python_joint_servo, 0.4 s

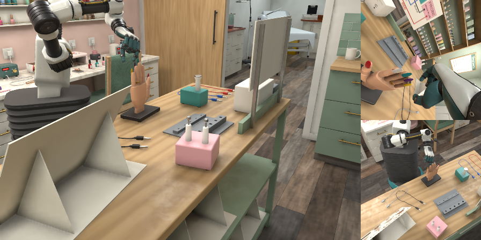R joints 29 130 112 -100 98 -123, 323 -487 265, -27 -39 -88, 59 -79 17, 25, tips 15 19 124, 15 75 125, 6 43 74, -10 40 66, -21 39 59. Torso joints 203. Base. Camera 32 -1746 503, 36 85 -38, 92 -39 1
arm.servo_j([0.513, 2.266, 1.962, -1.745, 1.714, -2.145])
arm.gripper.move(0.025)
arm.move_thumb(0.015, 0.019, 0.124)
arm.move_index(0.015, 0.075, 0.125)
arm.move_middle(0.006, 0.043, 0.074)
arm.move_ring(-0.010, 0.040, 0.066)
arm.move_little(-0.021, 0.039, 0.059)
torso.move(0.203)
base.move(0.000, 0.000, 0.000)

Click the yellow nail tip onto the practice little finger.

arm.servo_j([0.566, 2.466, 1.984, -1.545, 1.667, -2.156])
arm.move_index(0.015, 0.074, 0.125)
arm.move_ring(-0.010, 0.040, 0.065)
